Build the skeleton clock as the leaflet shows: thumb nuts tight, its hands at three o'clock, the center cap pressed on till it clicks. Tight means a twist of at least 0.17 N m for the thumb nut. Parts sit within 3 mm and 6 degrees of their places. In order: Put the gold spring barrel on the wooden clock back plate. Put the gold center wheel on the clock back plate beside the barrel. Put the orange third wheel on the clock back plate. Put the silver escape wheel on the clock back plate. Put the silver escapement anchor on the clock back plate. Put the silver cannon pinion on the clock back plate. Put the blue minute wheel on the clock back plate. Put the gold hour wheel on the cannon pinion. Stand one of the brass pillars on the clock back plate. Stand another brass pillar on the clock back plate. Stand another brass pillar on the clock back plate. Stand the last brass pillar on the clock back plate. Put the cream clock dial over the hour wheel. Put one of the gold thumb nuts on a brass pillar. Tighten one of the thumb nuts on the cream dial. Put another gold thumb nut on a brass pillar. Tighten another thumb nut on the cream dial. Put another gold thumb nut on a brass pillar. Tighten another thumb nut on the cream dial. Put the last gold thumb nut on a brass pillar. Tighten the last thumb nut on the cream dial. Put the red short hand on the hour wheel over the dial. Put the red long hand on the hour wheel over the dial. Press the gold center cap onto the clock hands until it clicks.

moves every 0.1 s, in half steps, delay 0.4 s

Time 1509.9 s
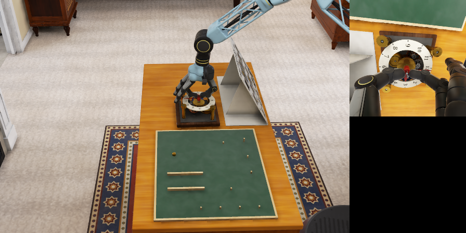C537 R521773644494600500400494495009t500481658i530601673m500513660r470600674e615638627

Ri500516490m500508500r500516490
Rt500497500i500516489r500516489
Ri500513490r500513490
Ri500509493r500509493
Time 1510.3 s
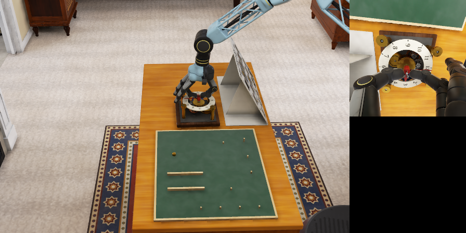C537 R521774644494600500400493495017t500477658i530603672m500518660r470602673e615638627

R498502501i500506495r500506495
R498494501r500503497
R497484499
R498472501i500502498
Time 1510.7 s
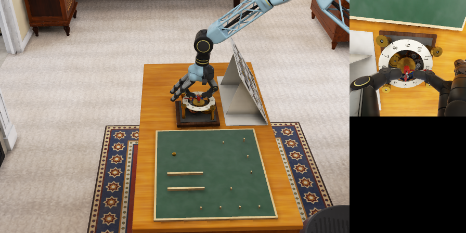C537 R521774644493600500400493495026t500474658i530622659m500523660r470621660e615638627

R498466501i500503497r500503497
R497460499r500503497
R495460496r500503497
R495474496r500503497
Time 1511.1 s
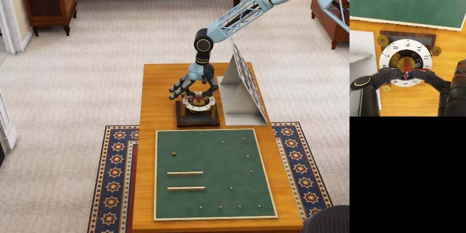C537 R521770644493600500400493495026t500474658i530622659m500523660r470619662e616636627

Ri500504496r500503497
hold
hold
Rr500506495
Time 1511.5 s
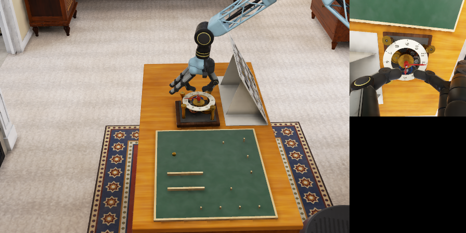C537 R521763644493600500400493495026t500474658i530622659m500523660r470618663e618632625

R496502493r500506495
R491498482
R486496469r500505496
R482492459r500505496
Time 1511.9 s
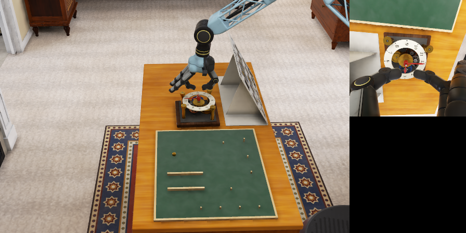C537 R521762644494600500400494495026t500474658i530622659m500523660r470616665e618632625

R479494450r500505496
R476494440r500504496e498480473
R473496432
R467498426r500503497
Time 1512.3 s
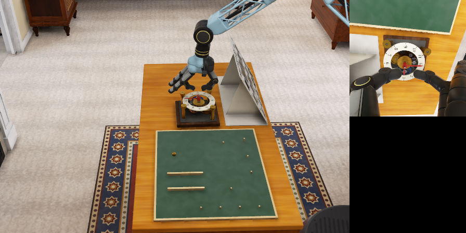C537 R519761638493600500400493495026t500474658i530622659m500523660r470621661e617631622

R463502419r500505496
R459510413
R458516411r500502498
R458520411
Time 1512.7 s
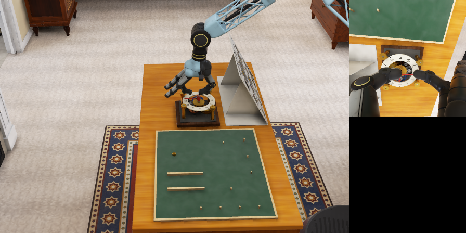C537 R515759625494600500400494495026t500474658i530622659m500523660r470621660e614630616

R457524414
R458532415e473512463
R458536418
R462542420
